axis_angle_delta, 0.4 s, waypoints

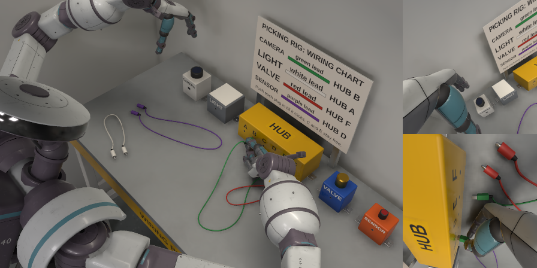R 746 -99 50, 41 91 -8, -13 -3 -99, 0, tips 22 45 153, 24 73 155, 9 56 79. L 723 242 305, 0 0 -100, -100 0 0, 119, tips 22 14 152, 30 -130 154, 6 -130 154. Base. Camera -36 -740 1209, 45 50 -74, 75 -66 0

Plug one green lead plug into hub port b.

right position: 0.3 -0.1 -0.2; rotation: 0.16 0.87 0.46 0.1; thumb: 0.4 1.5 -0.5; index: 0.2 -1.3 -0.4; middle: 0.0 -0.1 0.1
base: 0.0 0.0 0.0
